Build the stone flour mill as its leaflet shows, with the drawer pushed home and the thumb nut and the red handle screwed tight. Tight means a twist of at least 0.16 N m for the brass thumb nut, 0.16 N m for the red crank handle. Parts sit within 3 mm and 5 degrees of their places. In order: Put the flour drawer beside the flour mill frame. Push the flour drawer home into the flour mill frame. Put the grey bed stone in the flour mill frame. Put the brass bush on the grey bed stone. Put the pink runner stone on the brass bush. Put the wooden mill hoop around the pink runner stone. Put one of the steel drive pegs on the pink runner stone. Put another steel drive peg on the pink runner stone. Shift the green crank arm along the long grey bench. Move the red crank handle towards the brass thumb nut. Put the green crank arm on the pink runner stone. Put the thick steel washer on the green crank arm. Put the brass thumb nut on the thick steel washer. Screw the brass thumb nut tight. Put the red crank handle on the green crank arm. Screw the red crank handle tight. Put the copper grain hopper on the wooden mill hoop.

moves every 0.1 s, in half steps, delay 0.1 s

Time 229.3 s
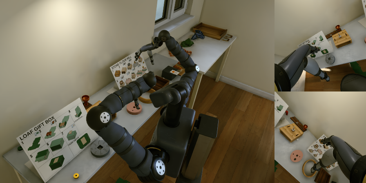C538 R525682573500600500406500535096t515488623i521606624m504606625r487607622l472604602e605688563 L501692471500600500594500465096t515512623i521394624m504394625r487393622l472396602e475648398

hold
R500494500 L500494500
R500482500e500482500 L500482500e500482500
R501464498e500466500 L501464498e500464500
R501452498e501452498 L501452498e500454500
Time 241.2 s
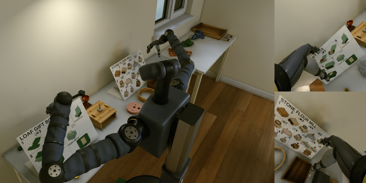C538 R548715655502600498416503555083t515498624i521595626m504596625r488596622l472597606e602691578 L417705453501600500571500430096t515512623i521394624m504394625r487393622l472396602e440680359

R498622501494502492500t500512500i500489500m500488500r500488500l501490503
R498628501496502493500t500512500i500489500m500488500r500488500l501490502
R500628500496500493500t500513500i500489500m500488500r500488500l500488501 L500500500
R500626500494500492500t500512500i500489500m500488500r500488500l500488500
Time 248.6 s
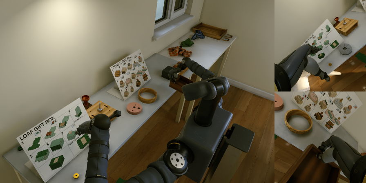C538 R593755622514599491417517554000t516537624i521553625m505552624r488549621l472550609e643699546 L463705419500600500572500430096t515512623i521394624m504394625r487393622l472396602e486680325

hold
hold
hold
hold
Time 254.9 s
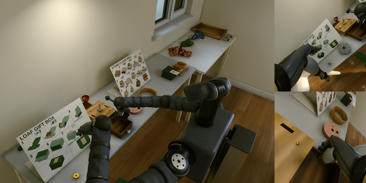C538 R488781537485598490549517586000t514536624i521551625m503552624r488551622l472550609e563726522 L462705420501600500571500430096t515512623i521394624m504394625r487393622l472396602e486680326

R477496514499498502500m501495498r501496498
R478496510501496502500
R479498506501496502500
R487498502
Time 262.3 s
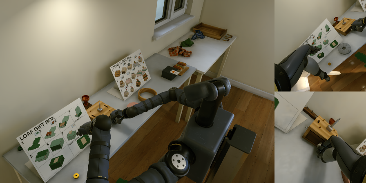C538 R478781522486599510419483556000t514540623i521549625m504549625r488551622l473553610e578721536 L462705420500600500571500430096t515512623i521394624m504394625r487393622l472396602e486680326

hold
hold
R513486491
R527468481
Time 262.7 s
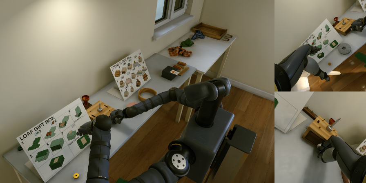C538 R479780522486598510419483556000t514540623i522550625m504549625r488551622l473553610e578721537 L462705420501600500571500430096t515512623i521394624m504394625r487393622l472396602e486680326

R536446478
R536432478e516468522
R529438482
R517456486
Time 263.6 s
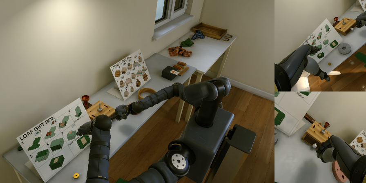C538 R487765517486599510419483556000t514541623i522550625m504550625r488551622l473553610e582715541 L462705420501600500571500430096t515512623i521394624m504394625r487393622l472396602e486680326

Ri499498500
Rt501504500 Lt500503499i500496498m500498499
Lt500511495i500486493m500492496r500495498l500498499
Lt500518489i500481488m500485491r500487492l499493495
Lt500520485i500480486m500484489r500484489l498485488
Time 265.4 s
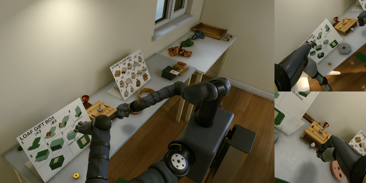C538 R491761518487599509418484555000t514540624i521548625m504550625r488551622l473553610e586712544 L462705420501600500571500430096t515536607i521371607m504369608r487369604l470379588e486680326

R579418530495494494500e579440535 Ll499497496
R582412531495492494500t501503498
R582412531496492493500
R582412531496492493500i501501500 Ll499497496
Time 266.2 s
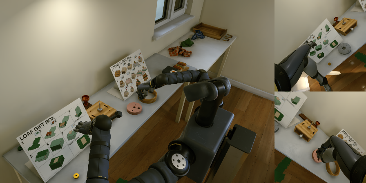C538 R525725530494600503412493548000t514539624i522548625m504549625r488551622l473553610e621692552 L462705420501600500571500430096t515536607i521370607m504369608r487369604l470377586e486680326

R573422527496494493500
R562434523496494493500
R543450517
R526468512499498498500
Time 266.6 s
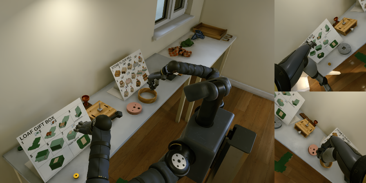C538 R542708536499600501410499543000t514539624i521548625m504549625r488551622l473553610e638686549 L463705420501600500571500430096t515536607i521370607m504369608r487369604l470377586e486680326

R513486506
hold
hold
hold
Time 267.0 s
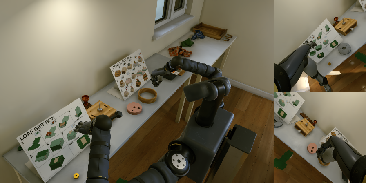C538 R544705537500600500409500542000t514539624i521548625m504549625r488551622l473553610e639686549 L462705420501600500571500430096t515536607i521370607m504369608r487369604l470377586e486680326

L501500502501500498500
L506500508504500495500
L512502516507500490500
L521502527514498483500
Ri501502500 L529502536518496476500
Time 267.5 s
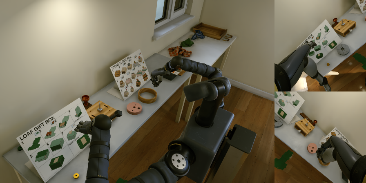C538 R544705537500600500409500542000t514539624i521548625m504549625r488551622l473553610e639686549 L464705422504600503571499430096t515536607i521370607m504369608r487369604l470377586e485680326

L537500545521496467500
Ri501503500 L542494553525494460500
L551488559527492452500
L555482565530490442500e483514522
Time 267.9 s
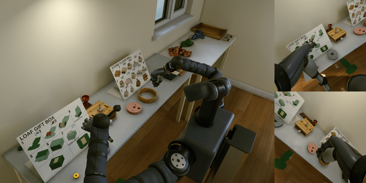C538 R544705537500600500409500542000t514539623i522548625m504549625r488551622l473553610e639686549 L474705434531593520573491432096t515536607i521370607m504369608r487369604l470377586e482680330

L558472570533488433500e482518524
L557460572532484424500e481518528
Ri500502500 L554446571530480415500e481522528
L547434571529478404500e481528528
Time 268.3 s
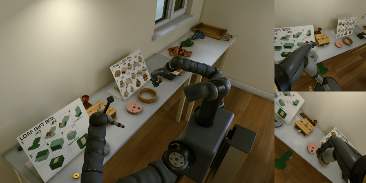C538 R544705537500600500409500542000t514539623i522548625m504549625r488551622l473553610e639686549 L486698448563566540570473434096t515536607i521370607m504369608r487369604l470377586e479683335

L535424569526478393500e480530531
L519418567522478381500e481534536
Re502496499 L501416565515478369500e481546540
L483422562510482359500e483558549
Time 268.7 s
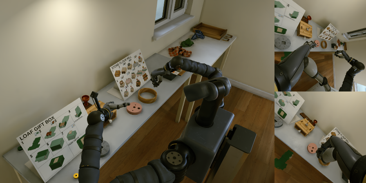C538 R544705537500600500409500542000t514539623i522548625m504549625r488551622l473553610e639686549 L495680463581498559545438436096t515536607i521370607m504369608r487369604l470377586e475689342

L464436556504488351500e487562550
L447454551497494346500e491564550
L433472547494498343500
L426484544492502341500
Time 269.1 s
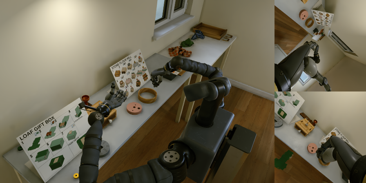C538 R544705537500600500409500542000t514539623i522548625m504549625r488551622l473553610e639685548 L486663476531431565472428437096t515536607i521370607m504369608r487369604l470377586e472701352

L430494545489506344500
L447500549485508351500
L472504552481510363500
Rt500503499 L495510551477508372500
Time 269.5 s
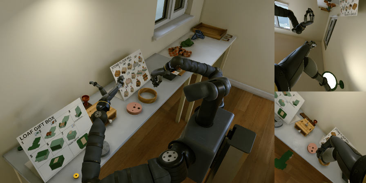C538 R544705537500600500409500542000t514539623i522548625m504549625r488551622l473553610e639685548 L467662488449455574417501444096t515536607i521370607m504369608r487369604l470377586e470708365

L516522545470506378500
L534534538466504385500e486444538
Rt501503499 L548546527462500390500e488438532
L552554516460494398500e491438529
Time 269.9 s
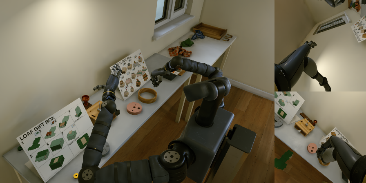C538 R544705537500600500409500542000t513539623i522548625m504550625r488551622l473553610e639685548 L470669497440517578437551441096t515536607i521370607m504369608r487369604l470377586e468700371

L548560500457486407500e496444528
Re500500500 L533560487456476419500e497448522
L511560472457468430500e500454513
L486558462459460442500e500468506
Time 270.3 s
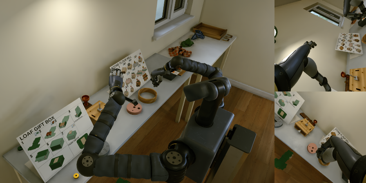C538 R544705537500600500409500542000t514539623i522548625m504550625r488551622l473553610e639685549 L480684497465573559484558420096t515536607i521370607m504369608r487369604l470377586e467689377

L468550455464456453500e501476502
L456546451467454463500e501478496
L449540449472454468500
L451532449475456473500
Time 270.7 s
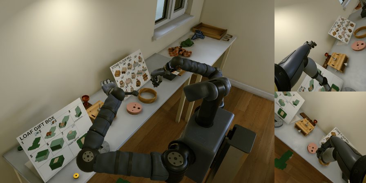C538 R544705537500600500409500542000t514539623i522548625m504550625r488551622l473553610e639685549 L474697485484596525534529410096t515536607i521370607m504369608r487369604l470377586e467682377

L456528451477460478500
L463522455480464483500
L472518460485470487500
L478512468488476490500
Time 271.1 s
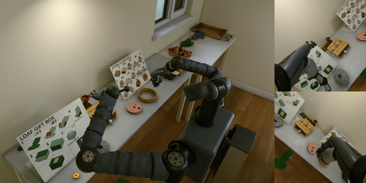C538 R544705537500600500409500542000t514539623i522548625m504550625r488551622l473553610e639685549 L466703474495600507561508422096t515536607i521370607m504369608r487369604l470377586e467681375

L484508476490482493500
L490504484493488496500
L496502493496494499500
hold
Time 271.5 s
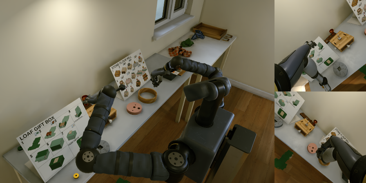C538 R544705537500600500409500542000t514539623i522548625m504550625r488551622l473553610e639685549 L463705469500600500571500429096t515536607i521370607m504369608r487369604l470377586e467681375

hold
L500522500t500498502i500502502m500503502r500503503l501503503
L500546500t500495505i500505505m500506505r500506505
L501574498
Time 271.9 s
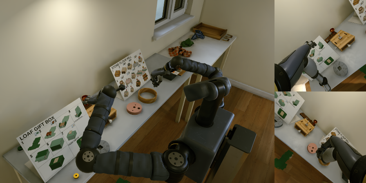C538 R544705537500600500409500542000t514539623i522548625m504550625r488551622l473553610e639685549 L463706469500600500571500430096t515536607i521371607m504370609r487369605l470378587e467681375

L501594498t500496504i500505504m500505504r500504503l500499499
L500608500t500498501i500501501m500501500r500502502e500544485
L500614500t500493503i500504502m500503500
L500616500t500499500i500501500m500501500
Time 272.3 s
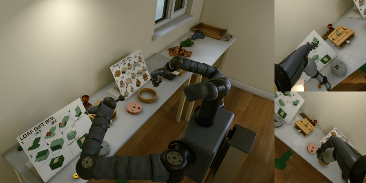C538 R544705537500600500409500542000t514539623i522548625m504550625r488551622l473553610e639685549 L463725469500600500571500429096t515531612i521376612m504376614r487375610l471382591e467690373

L500618500t500496502i500504502m500502502
L501618498t500493504i500505503m500503502
L501616498t500489506i500507504m500504502e509550497
L500604500t500505498i500497499m500498500e510544501
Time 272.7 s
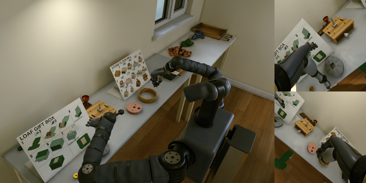C538 R544705537500600500409500542000t514539623i522548625m504550625r488551622l473553610e639686549 L463750469500600500571500429096t515526614i521380614m504378615r487376611l471381590e468702371

L502590501t500508496e510540503
L502568501e508532502
L500546500m500499499
L501522498
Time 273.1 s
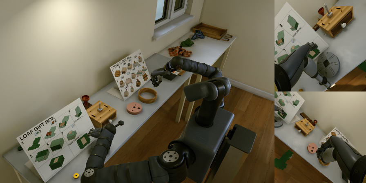C538 R544705537500600500409500542000t513539623i522548625m504550625r488551622l473553610e639685549 L463770469500600500571500429096t515529613i521378613m504377615r487376611l471381590e470710372

hold
L500500500
L500500500
hold
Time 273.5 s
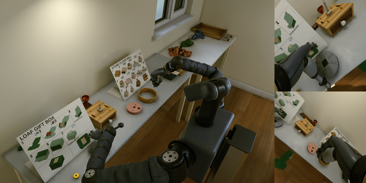C538 R544705537500600500409500542000t514539623i522548625m504550625r488551622l473553610e639685549 L463773469500600500571500429096t515530613i521377613m504376614r487376611l471381590e471712372

hold
L498520499
L498540499
L498550499
L500548500
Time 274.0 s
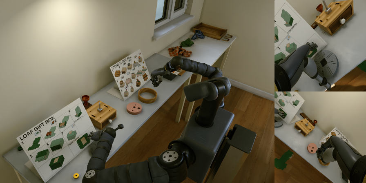C538 R544705537500600500409500542000t514539623i522548625m504550625r488551622l473553610e639685549 L463777469500600500571500429096t515530613i521377613m504376614r487376611l471381590e471714372

L500540500
L502530501
L500516500
hold
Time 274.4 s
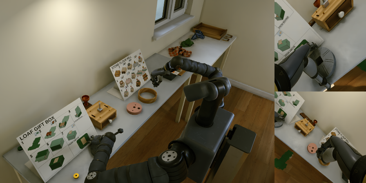C538 R544705537500600500409500542000t514539623i522548625m504550625r488551622l473553610e639685549 L463786469500600500571500429096t515530613i521377613m504376614r487376611l471381590e473719373

hold
hold
Ri500502500 Lt500495503i500505504m500505504r500506504l501505505
hold
Li500506504m500505504r500506504l501505505
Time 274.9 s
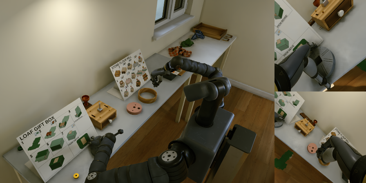C538 R544705537500600500409500542000t513539623i521548625m504550625r488551622l473553610e639685549 L463786469500600500571500429096t515526615i521381616m504380617r488380613l472385594e473719373

Li500506504m500505503r500505503l500505504
Lt500499501i500506504m500505504r500505503l500505504
Lt500498501i500501501m500505503r500505503l500504503
Lt500497502i500500499m500505503r500504503l500504503
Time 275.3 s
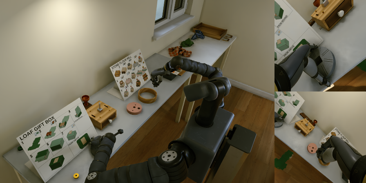C538 R544705537500600500409500542000t513539623i521548625m504550625r488551622l473553610e639685549 L462786469500600500571500429096t515524616i521384619m504385621r488385617l472390598e473719373

Lt500495503i500500499m500506503r500504503l500507505
Lm500501500r500504503
Lt500496502r500505503l500505503
Lt500495503r500501500
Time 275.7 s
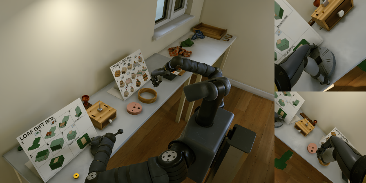C538 R544705537500600500409500542000t513539623i521548625m504550625r488551622l473553610e639685549 L462786469500600500571500429096t515519619i521384618m504386621r487389621l472398603e473719373

Lt500498501m500502500r500501500l500496498
Lt500486504i500506503m500506502r500502500
Lt500471505i500514505m500511503r500506502
Lt501462504i499519506m500514503r500508502
Lt500464504m500515502r501509502
Lt500465504i499518506m501516503
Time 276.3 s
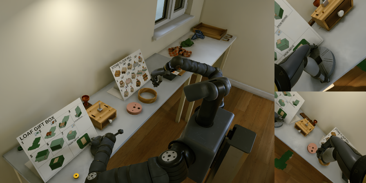C538 R544705537500600500409500542000t513539623i521548625m504550625r488551622l473553610e639685549 L463786469499600500571501429096t516514621i521386619m504387622r487390620l472395602e473719373

hold
Li499518505r501508502
Lt499464504
hold
L500494500
L498482499e494486500
L498462501e490476497
L499440502t497465503r502509502e491472495
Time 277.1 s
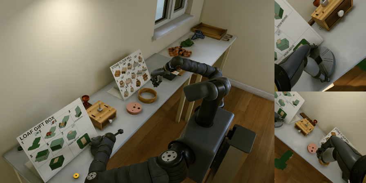C538 R544705537500600500409500542000t513539623i521548625m504550625r488551622l473553610e639685549 L463785469500600500571500429096t516514622i521386619m504386622r487389620l472395602e473718373

L502420501e489464495
L502408501e489460496
L499396502e487454494
L500384500t496467503m501517503e488448498
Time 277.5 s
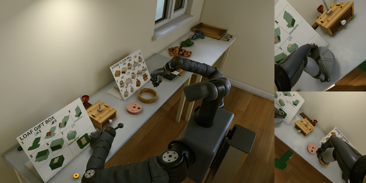C538 R544705537500600500409500542000t513539623i521548625m504550625r488551622l473553610e639685549 L462768469500600500571500430096t516513622i521386619m504386622r487389619l472395602e470709371

L500378500e489444496
Ri501503500 L502386501e491450501
L502406501e493458502
L500432500e496470501
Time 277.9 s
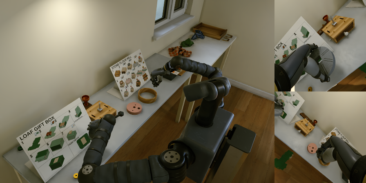C538 R544705537500600500409500542000t513539623i522548625m504550625r488551622l473553610e639685549 L462745469500600500571500429096t516513622i521386619m504386622r487389619l472395602e468699371

L500460500t496467503r502510503e498480501
L500482500e499492502
Le499494502
Lt496468503r503512503
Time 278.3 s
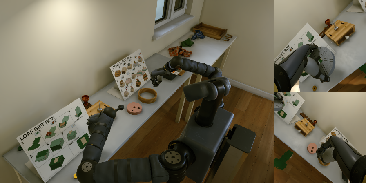C538 R544705537500600500409500542000t514539623i522548625m504550625r488551622l473553610e639685549 L462739469500600500571500429096t515513622i521386619m504386622r487389619l472395602e468696371

hold
hold
L501494498
hold
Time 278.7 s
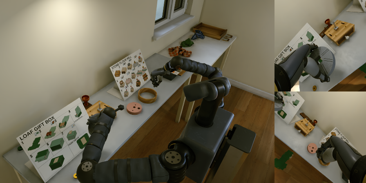C538 R544705537500600500409500542000t514539623i522548625m504550625r488551622l473553610e639685549 L462739469500600500571500429096t515513622i522386619m504386622r488389619l472395602e468696371

Ri500502500 L502492499
L502492499
hold
Lt495469503r502513503
